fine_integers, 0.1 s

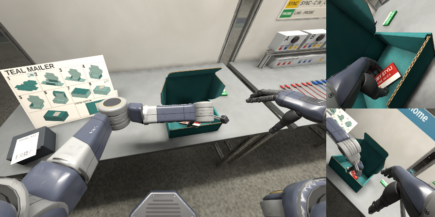R 359 -331 1086, 31 15 -94, 85 40 35, 96, tips 15 -12 123, 21 105 124, 4 107 125, -13 107 121, -28 102 103. L 486 -141 879, 4 17 -98, -98 21 0, 49, tips 14 -13 124, 21 -77 125, 4 -78 126, -12 -74 121, -27 -74 109. Base. Head 0 49. Camera 111 -2 1400, 66 0 -75, 0 -100 0
35950,-33066,108581,15663,24652,4389,9600,1535,-1204,12309,2094,10549,12429,449,10673,12495,-1259,10683,12116,-2766,10206,10349,48633,-14089,87892,-18893,23290,1640,4933,1429,-1315,12431,2071,-7672,12534,374,-7825,12561,-1201,-7423,12124,-2744,-7396,10929,0,0,0,10,8496

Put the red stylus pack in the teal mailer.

35978,-33051,108579,15657,24649,4374,9547,1531,-1188,12362,2150,10611,12372,430,10721,12512,-1258,10697,12112,-2778,10496,10169,48648,-14054,87820,-18887,23308,1657,6175,1429,-615,12431,2071,-8672,12534,374,-8525,12561,-1201,-8523,12124,-2744,-8796,10929,5,-2,2,-7,8495
